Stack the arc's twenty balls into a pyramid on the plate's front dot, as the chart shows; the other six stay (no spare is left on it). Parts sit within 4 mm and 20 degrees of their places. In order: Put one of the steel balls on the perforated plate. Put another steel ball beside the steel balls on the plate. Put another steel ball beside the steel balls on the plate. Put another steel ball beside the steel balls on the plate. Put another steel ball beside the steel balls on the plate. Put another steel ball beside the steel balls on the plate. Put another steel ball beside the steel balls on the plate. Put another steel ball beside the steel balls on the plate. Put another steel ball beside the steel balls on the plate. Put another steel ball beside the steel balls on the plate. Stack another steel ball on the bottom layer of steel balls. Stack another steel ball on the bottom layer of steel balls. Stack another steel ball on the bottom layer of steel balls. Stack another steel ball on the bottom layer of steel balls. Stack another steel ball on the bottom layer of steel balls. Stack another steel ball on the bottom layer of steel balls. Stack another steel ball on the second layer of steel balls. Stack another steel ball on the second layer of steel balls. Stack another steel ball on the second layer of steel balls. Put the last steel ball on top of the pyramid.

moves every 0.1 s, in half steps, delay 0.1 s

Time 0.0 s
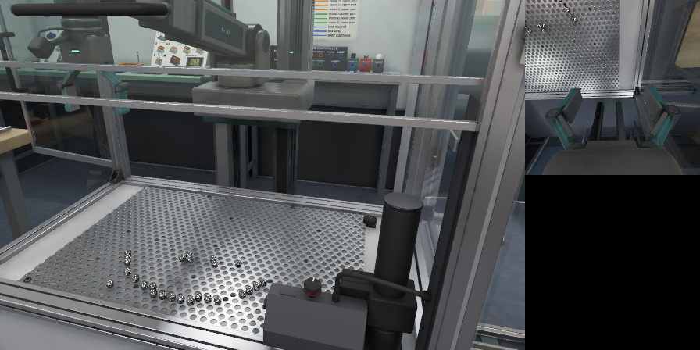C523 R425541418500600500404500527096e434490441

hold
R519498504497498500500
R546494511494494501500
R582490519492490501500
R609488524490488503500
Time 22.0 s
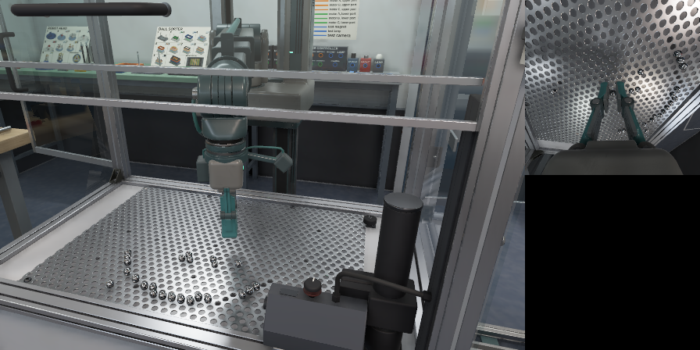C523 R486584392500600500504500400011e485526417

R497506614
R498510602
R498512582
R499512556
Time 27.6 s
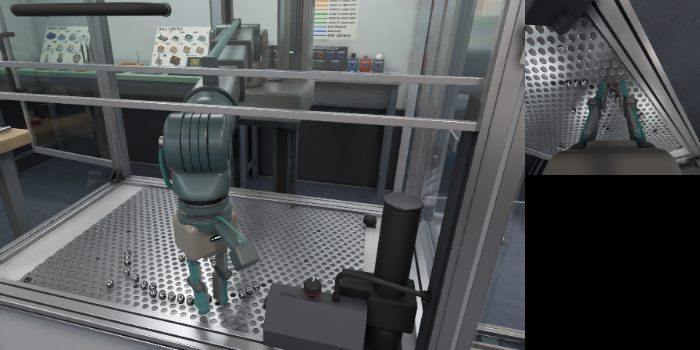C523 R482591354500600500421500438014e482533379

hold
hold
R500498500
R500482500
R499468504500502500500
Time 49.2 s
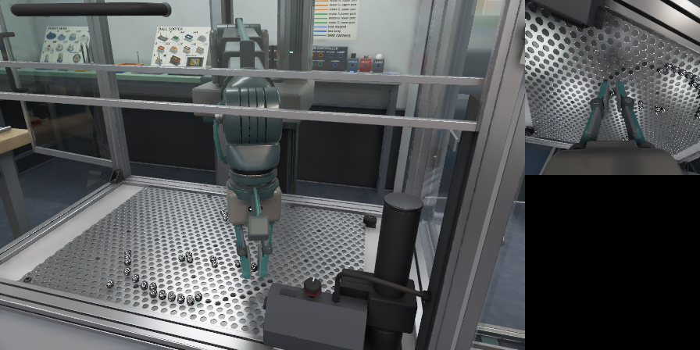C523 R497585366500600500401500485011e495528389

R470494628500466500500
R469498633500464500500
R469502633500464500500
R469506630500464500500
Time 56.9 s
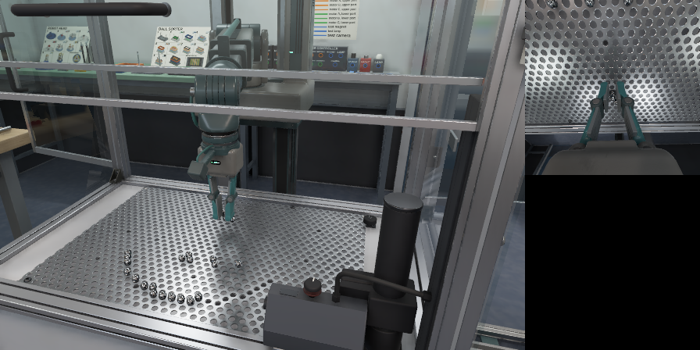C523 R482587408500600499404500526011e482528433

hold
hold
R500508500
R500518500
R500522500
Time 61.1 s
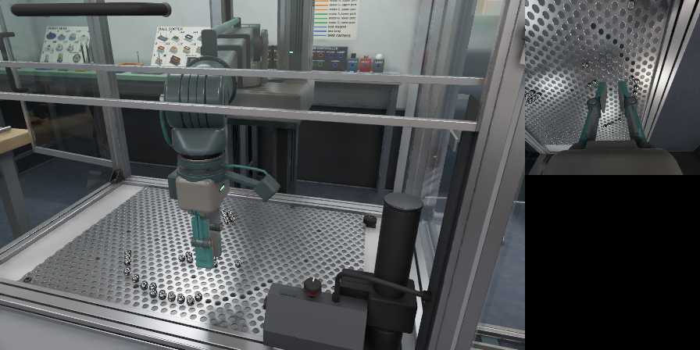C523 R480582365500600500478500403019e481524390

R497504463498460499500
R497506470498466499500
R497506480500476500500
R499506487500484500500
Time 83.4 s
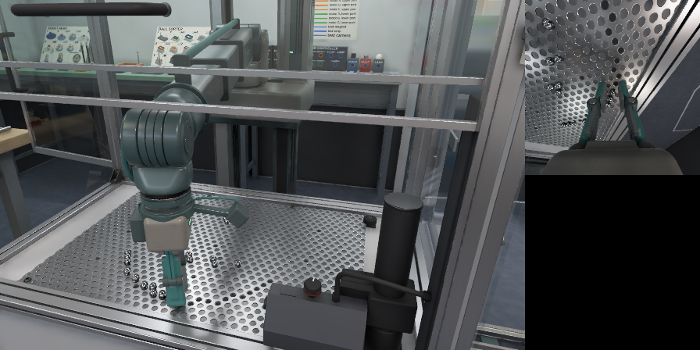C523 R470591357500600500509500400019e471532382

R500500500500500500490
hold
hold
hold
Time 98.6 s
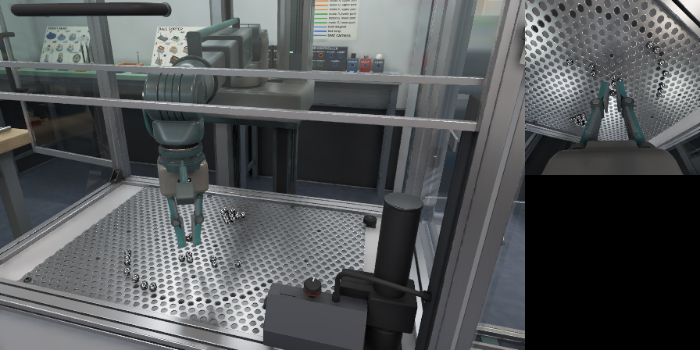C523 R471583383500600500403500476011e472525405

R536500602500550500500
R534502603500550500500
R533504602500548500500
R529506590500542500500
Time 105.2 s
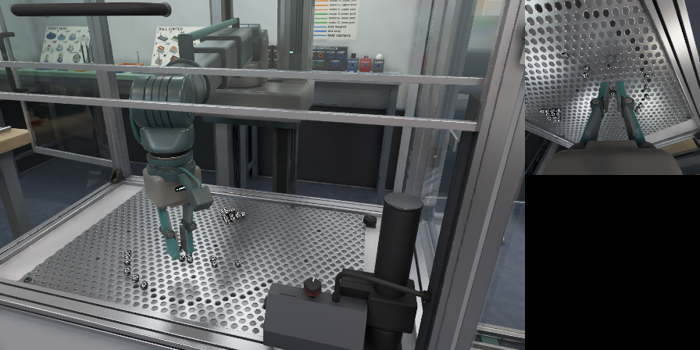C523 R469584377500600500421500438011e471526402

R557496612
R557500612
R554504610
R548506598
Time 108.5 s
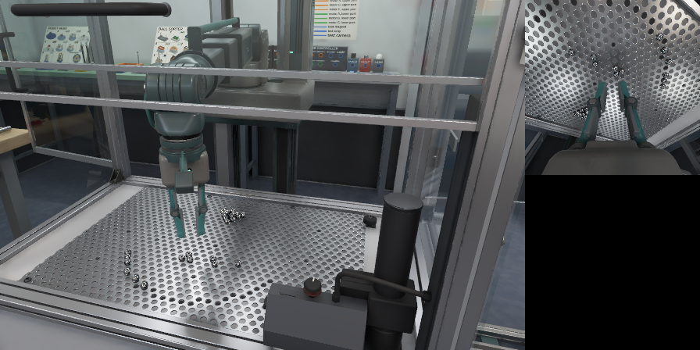C523 R469581382501600500402501479019e470523407

R441506404500542500500
R451508421500534500500
R467510447500524500500
R480510466499514502500
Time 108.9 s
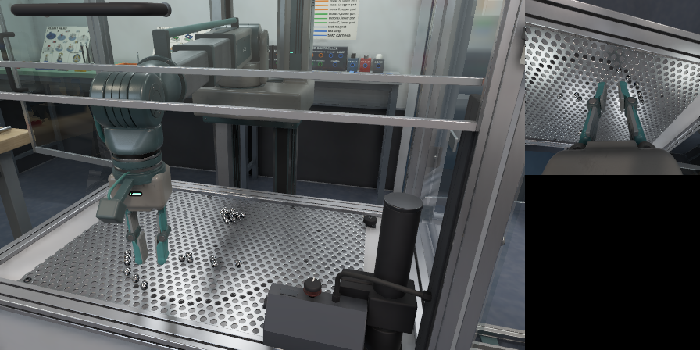C523 R458582365500600500400500505019e461524390

R492508484499508502500
hold
R498502499
hold
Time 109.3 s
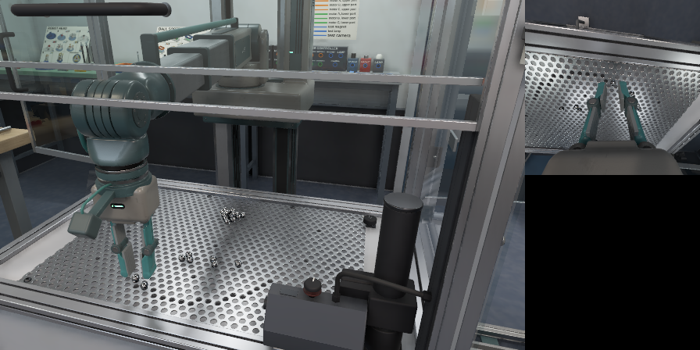C523 R456583361500600500401500512019e459525385

hold
R500520500
R500538500
R500546500
R500536500
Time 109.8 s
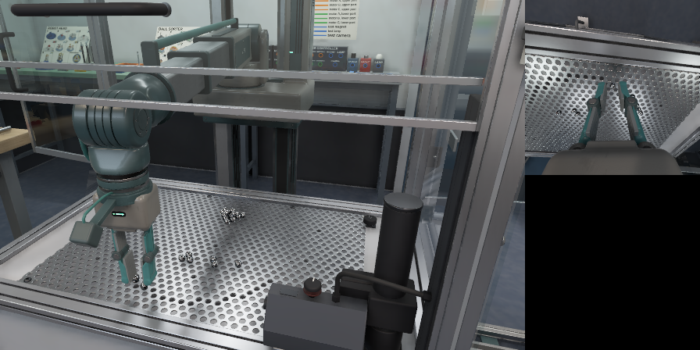C523 R455587361500600500401500512019e459528385

R500524500
R500514500
hold
hold
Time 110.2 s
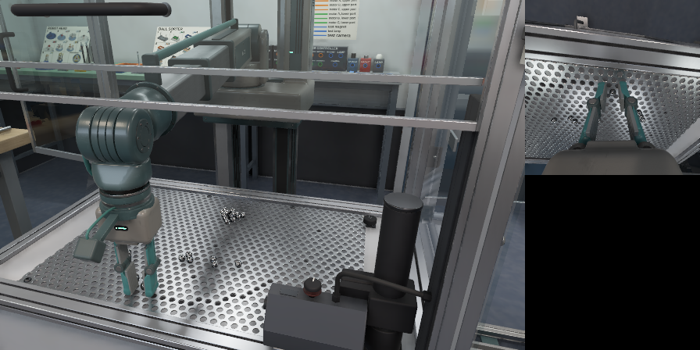C523 R455591361500600500401500512019e459532385

R500500500500500500490
hold
hold
hold
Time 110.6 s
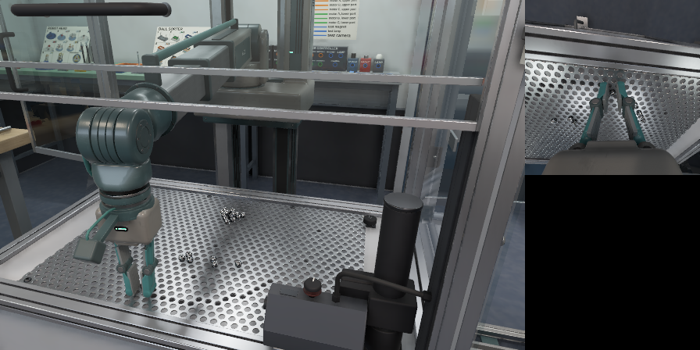C523 R455591361500600500401500512012e459533385

R500496500
R500482500
R502468504
R513462524500502500500
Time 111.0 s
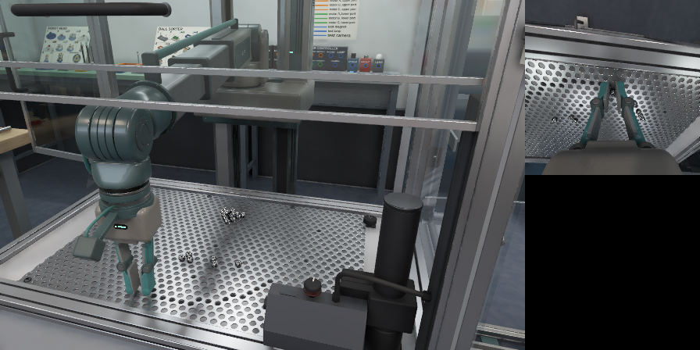C523 R455590361500600500401500512011e459532385

R527468549500504500500
R541476576500506500500
R551482593500508500500
R556488604500510500500
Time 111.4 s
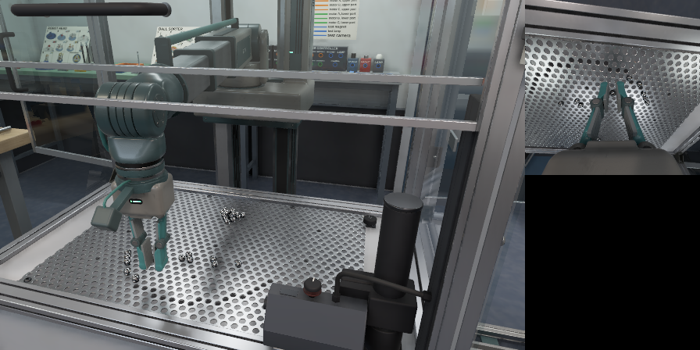C523 R460584369500600500401500514011e462527392

R556492607501510498500
R558494608501510498500
R559496606501508498500
R559500606500510500500
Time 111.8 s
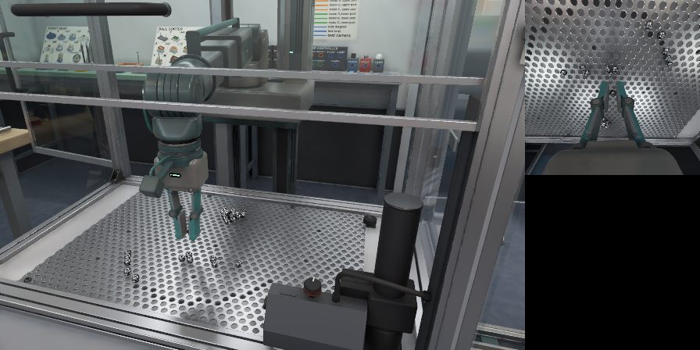C523 R470583388500600500402500520011e471525410

R556504604500510500500
R550506592500508500500
R540508575501506498500
R527510551501504498500
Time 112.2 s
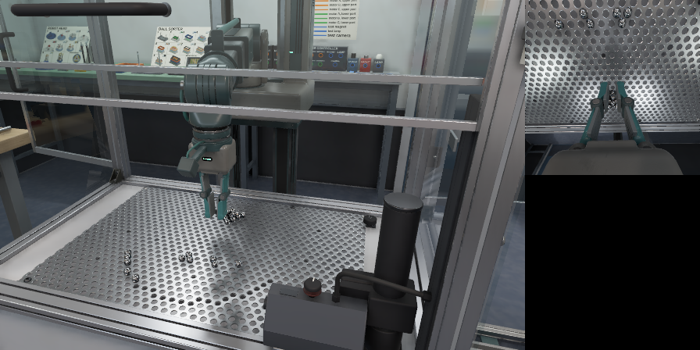C523 R480583405500600500403500525011e479525428

R517510532
R510506514
hold
R502502501
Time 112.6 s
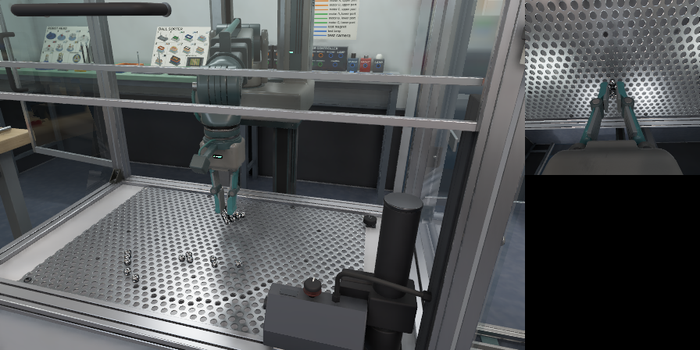C523 R483585410500600500404500527011e482527435

hold
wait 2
R500510500
R500518500
R500520500
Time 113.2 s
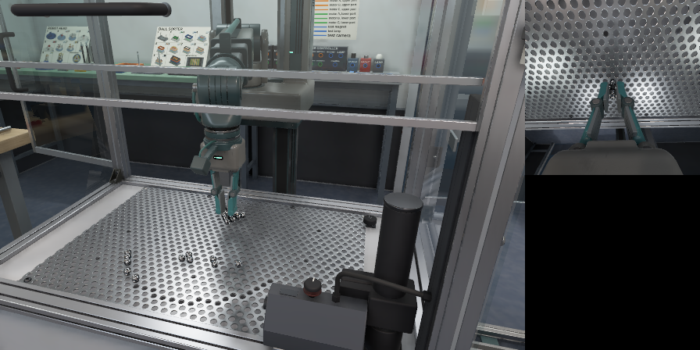C523 R483586411500600500404500527011e482527435

R500516500
R500512500
R500508500500500500508
hold
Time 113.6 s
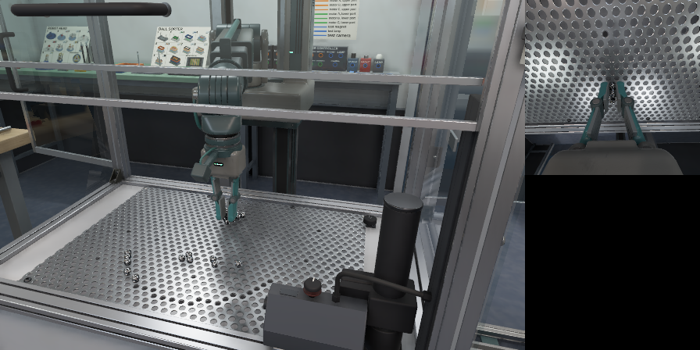C523 R483589411500600500404500527011e482530435

R500502500
hold
R500498500
R500482500
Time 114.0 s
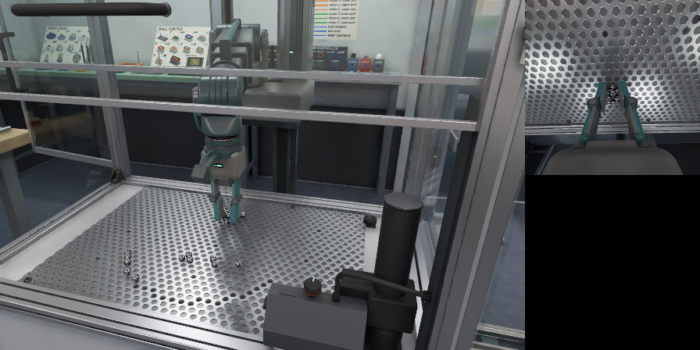C523 R483589411500600500404500527019e482530435

R498466496
R486462478500490500500
R470468456500478500500
R454478430500466500500
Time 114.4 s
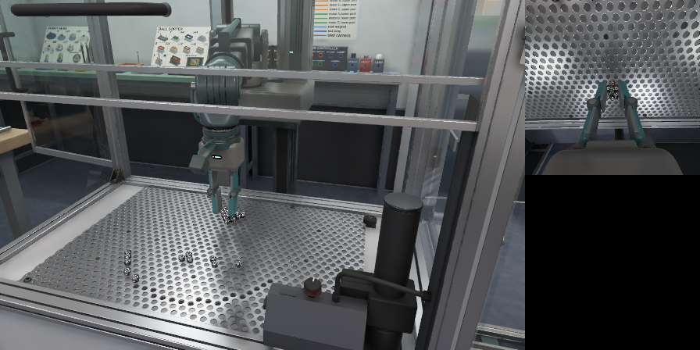C523 R482584409500600500403500524019e482526435

R443484415500458500500
R437490406500454500500
R437492403499452502500
R435496402499452502500
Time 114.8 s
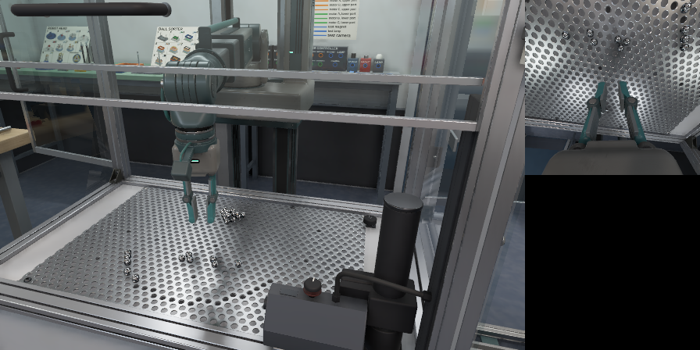C523 R472581394501600500400501499019e474524421

R435498405499452502500
R434500403500452500500
R437502406500454500500
R443506418500458500500
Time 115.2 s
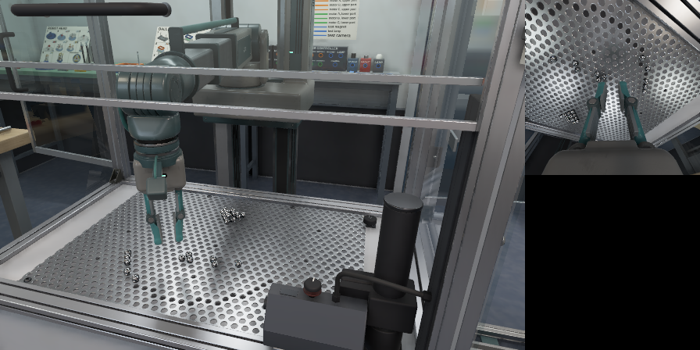C523 R461581378500600500404500471019e465523404

R454510433499466502500
R467510454499476502500
R479510470499486502500
hold
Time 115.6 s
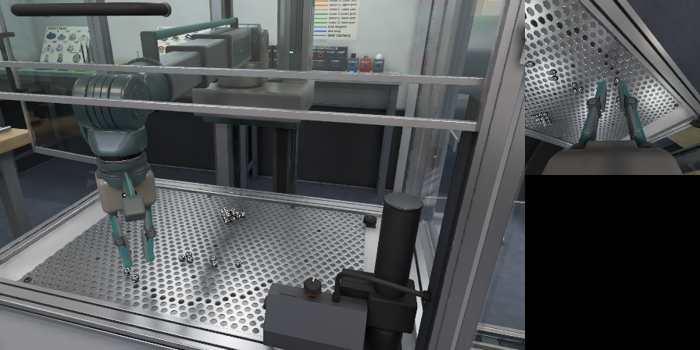C523 R453582366500600500412500453019e457525392

hold
hold
hold
R500522500
R500540500
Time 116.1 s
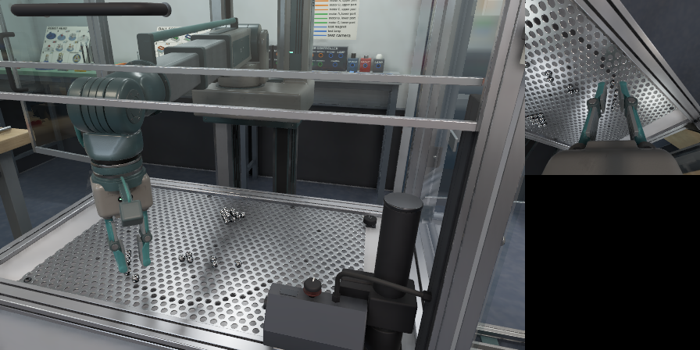C523 R452583365500600500413500451019e456525390

R500546500
R501536498
R500522500
R500514500
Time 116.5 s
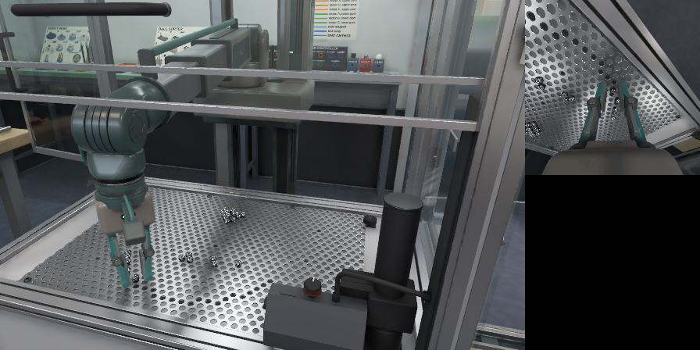C523 R452590365500600500413500451019e456531390

hold
hold
R500500500500498500490
hold
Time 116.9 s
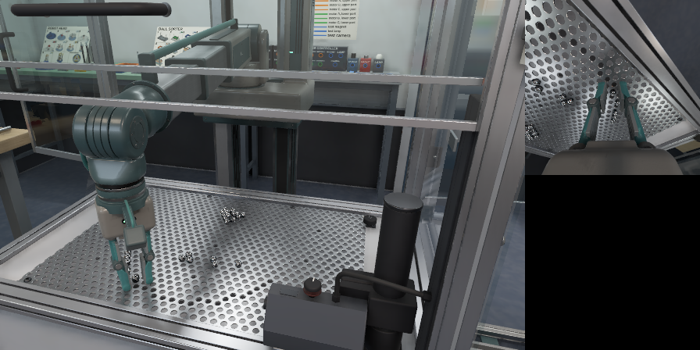C523 R452591365500600500413500451019e456533390

hold
hold
R500498500
R500482500
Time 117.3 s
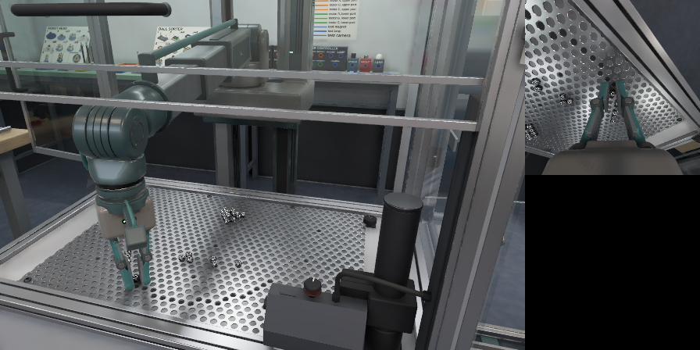C523 R452591365500600500413500451011e456533390

R503468502
R511464515500490500500
R524472532500480500500
R538480550500466500500
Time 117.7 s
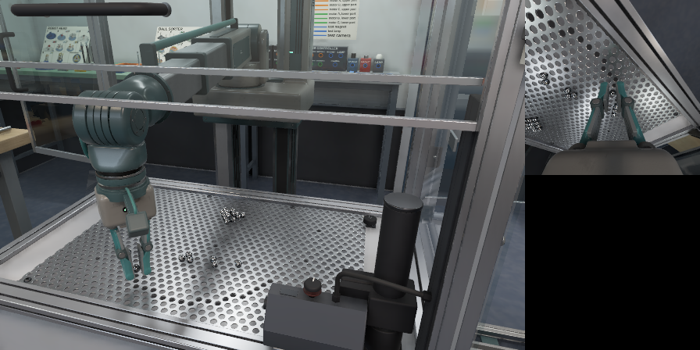C523 R453587367500600500414500448011e457529391

R549484562500460500500
R552488569500454500500
R552492572501454498500
R554494573501452498500
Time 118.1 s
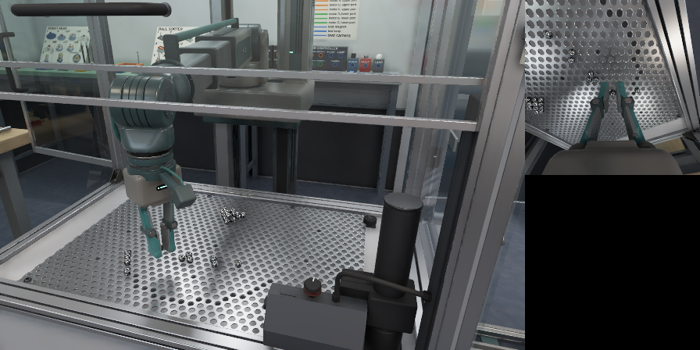C523 R461584377500600500429500429011e463526400

R554494573501452498500
R554496573500452500500
R554496573500452500500
R552498572500454500500
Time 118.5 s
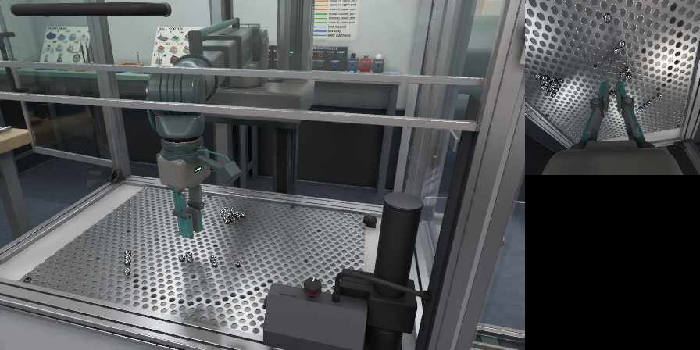C523 R471583390500600500452500412011e471525413

R552498572500454500500
R552500572500452500500
R552502572501452498500
R552504572501452498500
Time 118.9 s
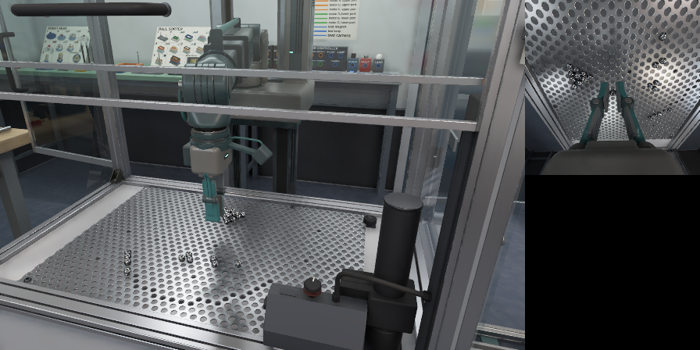C523 R480583402500600500479500402011e479525426

R550504570501454498500
R543506563500460500500
R536508553500466500500
R524508535500476500500
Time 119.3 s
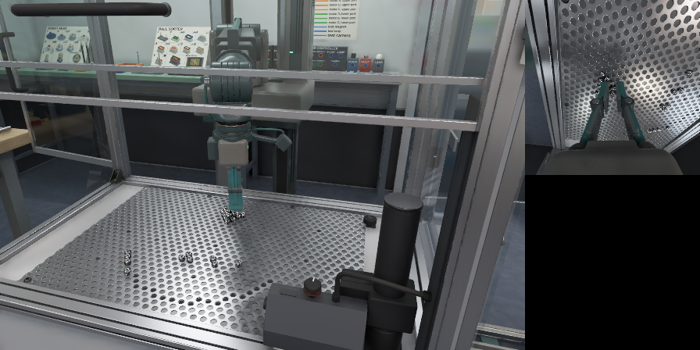C523 R488584414500600500505500400011e486525438

R516508522500486500500
R507506510500494500500
hold
hold
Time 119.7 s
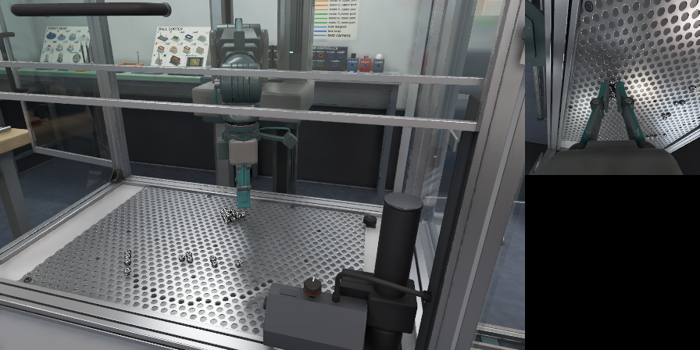C523 R491585418500600500514500401011e489526442

hold
R500510500
R500518500
R500522500
R500518500
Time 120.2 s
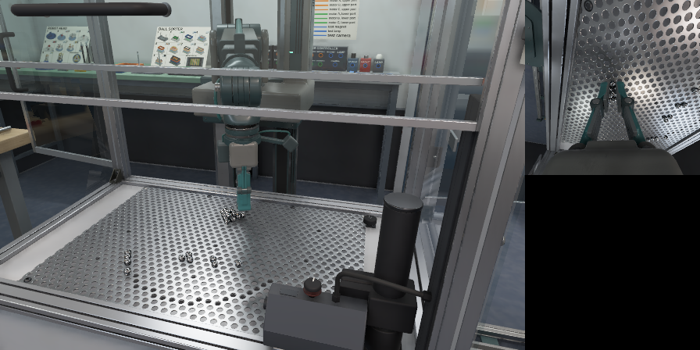C523 R491587418500600500514500401011e489528443

R500512500
R500508500500500500508
hold
hold
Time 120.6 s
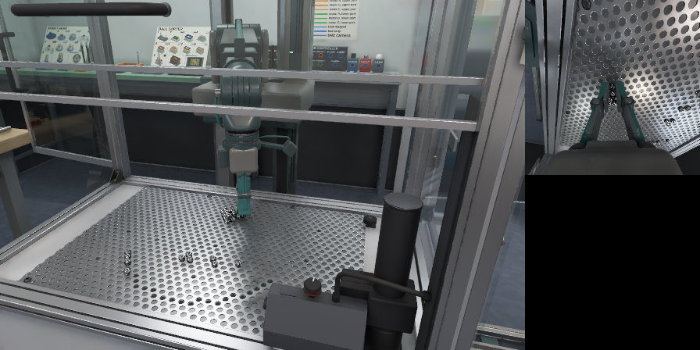C523 R491589418500600500514500401011e489530442

hold
hold
hold
R500498500
R500482500
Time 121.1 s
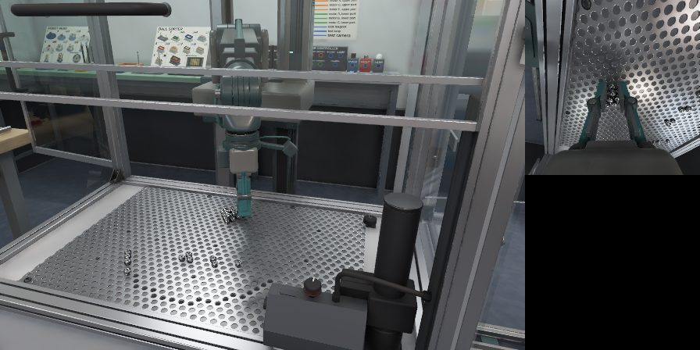C523 R491589418500600500514500401019e489530442

R495466497
R481462479500504500500
R460468457500510500500
R438478429500516500500
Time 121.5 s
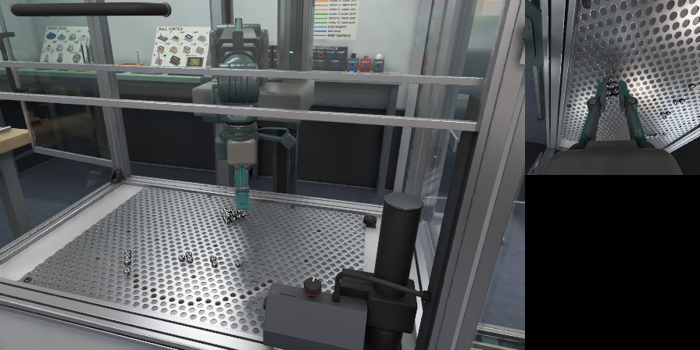C523 R489584416500600500513500401019e488526442

R421484411500520500500
R414488404500522500500
R411492402500522500500
R411496402500522500500
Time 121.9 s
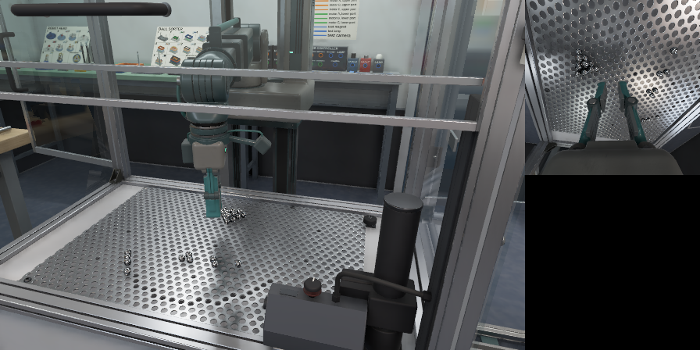C523 R476581401500600500501500400019e478524428

R409498400500522500500
R410500399499522502500
R412502403499522502500
R421506414499520502500
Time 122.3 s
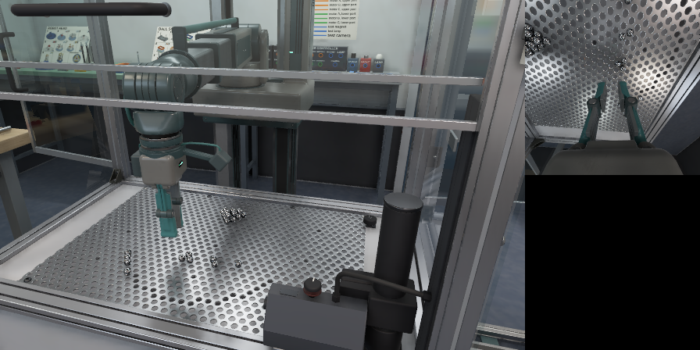C523 R460581384500600500488500401019e465523411

R437510430500516500500
R456510451500510500500
R473510469500506500500
R486508485499504502500
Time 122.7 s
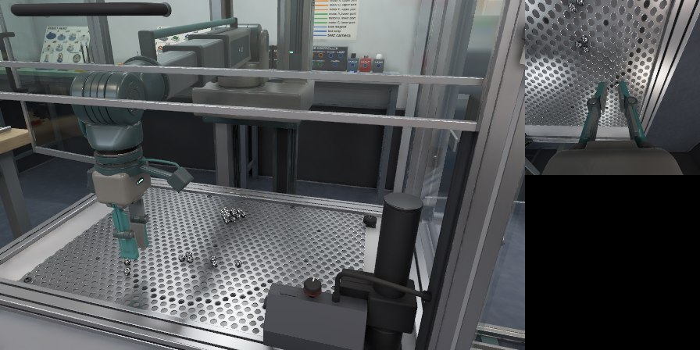C523 R450582372501600500479500402019e454525397

hold
hold
hold
R500520500
R500538500
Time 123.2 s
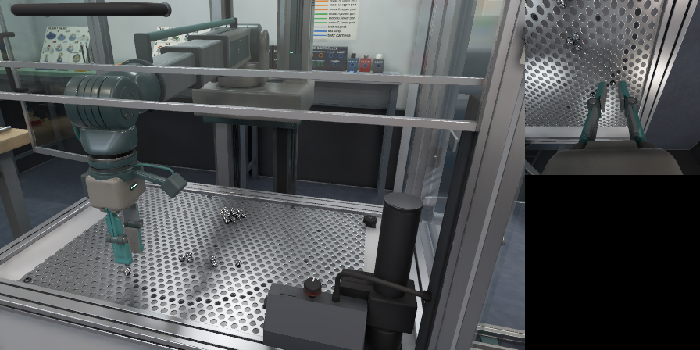C523 R449583371500600500478500402019e453525396

R500544500
R500536500
R500524500
R500514500
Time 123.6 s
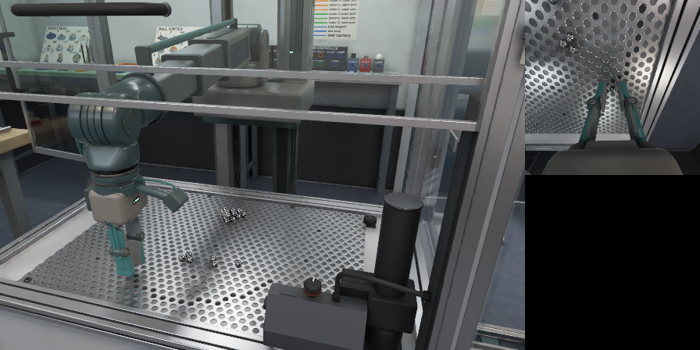C523 R449589371500600500478500402019e453531396

R500506500
hold
R500500500500500500490
hold
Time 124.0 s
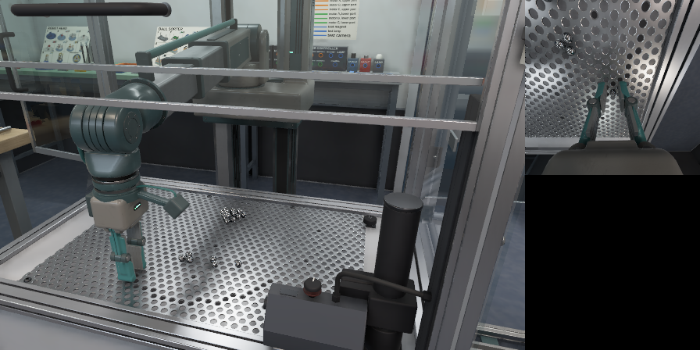C523 R449591371500600500478500402019e453533396

hold
hold
R500490500
R500474500
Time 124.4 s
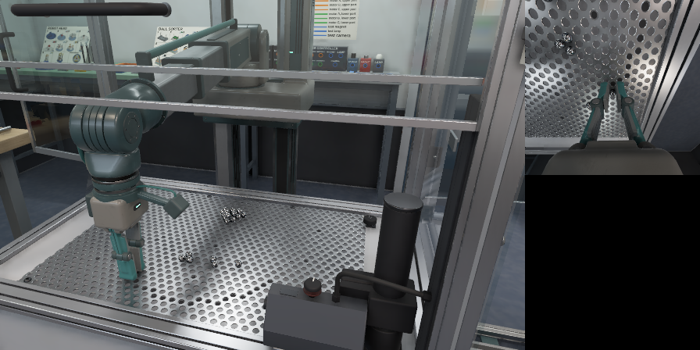C523 R449591371500600500478500402011e453533396

R511464513
R526464533
R546470560
R561474580
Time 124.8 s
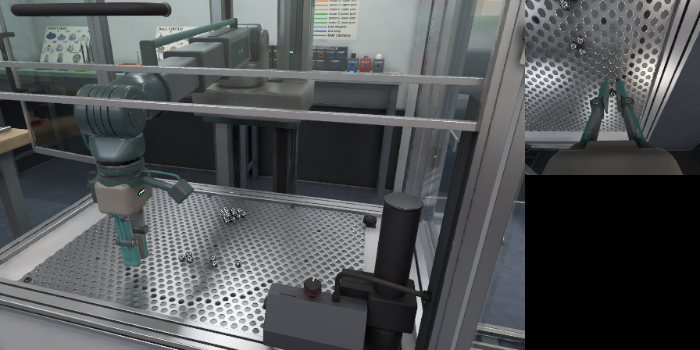C523 R451586374500600500478500402011e454528398

R571480593
R578484597
R577490599
R578492600
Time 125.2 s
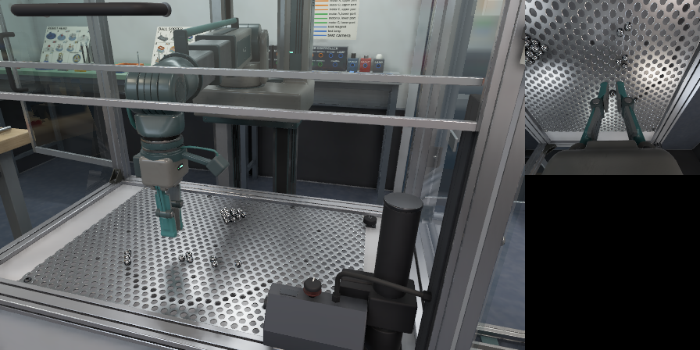C523 R463582390500600500478500402011e465525413

R577494599
R577496599
R571500593
R562504579
